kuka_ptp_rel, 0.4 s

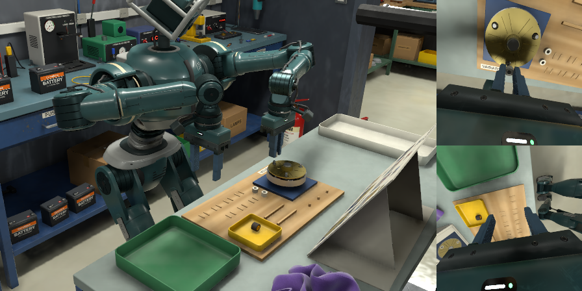R joints 111 54 -96 106 -75 98 -37, 431 -245 1034, 0 -1 -100, -100 0 0, 60. L joints 105 24 -97 97 104 -87 72, 441 53 986, 0 -1 -100, 0 -100 1, 16. Torso joints 354. Base. Camera 1088 -1006 1575, -57 70 -42, 76 65 4

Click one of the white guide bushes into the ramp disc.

L: PTP_REL {A1 -0.78, A2 0.31, A3 -0.41, A4 0.39, A5 -0.84, A6 0.65, A7 0.02}
L: GRIP(0.0)
